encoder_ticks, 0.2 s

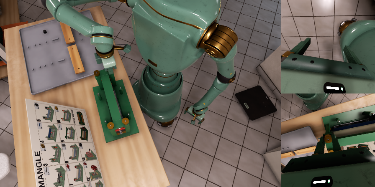R joints 109 28 -88 120 138 -112 -20, 379 -75 1037, 1 -1 -100, 52 85 0, 24. L joints -18 20 -17 56 28 -30 14, 75 344 423, 1 1 -100, 0 -100 -1, 110. Torso joints 300. Base. Camera 645 316 1765, -32 -26 -91, -64 77 1
3286,2366,1051,3410,3614,768,1826,24,1848,2278,1851,2689,2371,1707,2203,110,300,0,0,2048

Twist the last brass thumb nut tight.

3300,2364,1034,3404,3611,789,1890,0,1849,2278,1850,2688,2372,1707,2202,110,300,0,0,2048
